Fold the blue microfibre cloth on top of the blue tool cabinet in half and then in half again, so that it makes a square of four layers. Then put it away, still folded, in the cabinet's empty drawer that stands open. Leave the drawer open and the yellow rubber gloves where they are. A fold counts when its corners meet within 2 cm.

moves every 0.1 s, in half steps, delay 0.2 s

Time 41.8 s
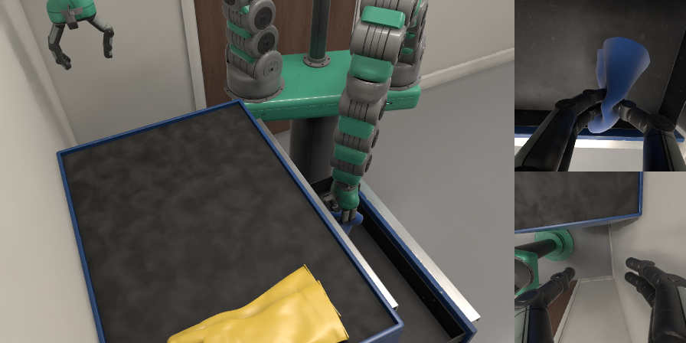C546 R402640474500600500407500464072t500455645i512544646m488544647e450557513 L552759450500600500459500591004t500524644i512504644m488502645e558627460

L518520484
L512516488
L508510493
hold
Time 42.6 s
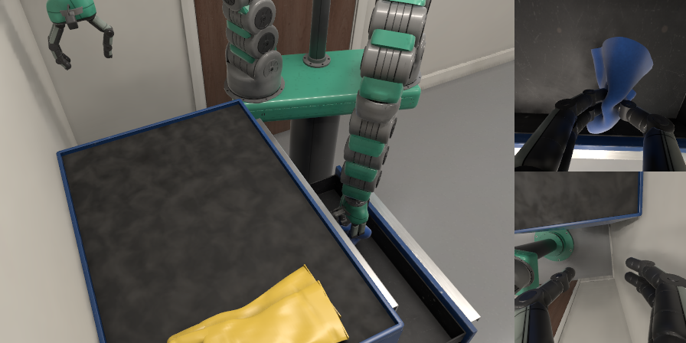C546 R402640474500600500407500464072t500455645i512544646m488544647e450557513 L558766445500600500459500591004t500524644i512504644m488502645e563634454

hold
hold
hold
hold
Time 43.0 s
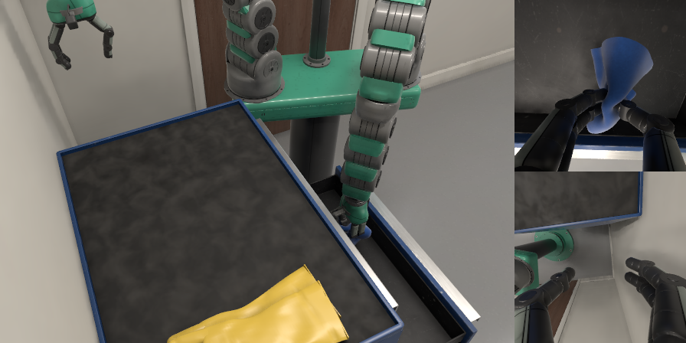C546 R402640474500600500407500464072t500455645i512544646m488544647e450557513 L558766445500600500459500591004t500524644i512504644m488502645e563634454

hold
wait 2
L505506489507498503500
L510514478515498507500
L517522468522500510500
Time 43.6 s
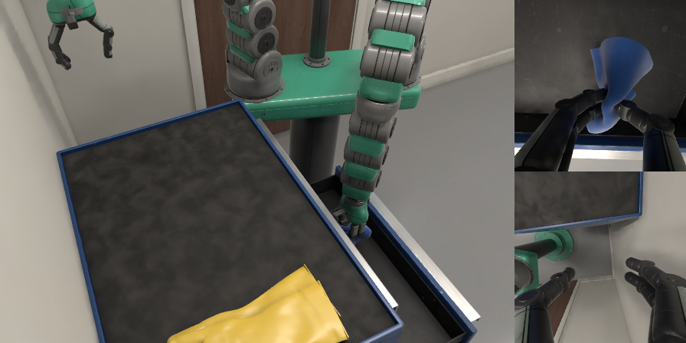C546 R402640474500600500407500464072t500455645i512544646m488544647e450557513 L558766445500600500459500591004t500524644i512504644m488502645e563634454

L522526462525500512500
L527526455527500513500t500474489
L527526455525498512500i500517490
L527526460524498511500
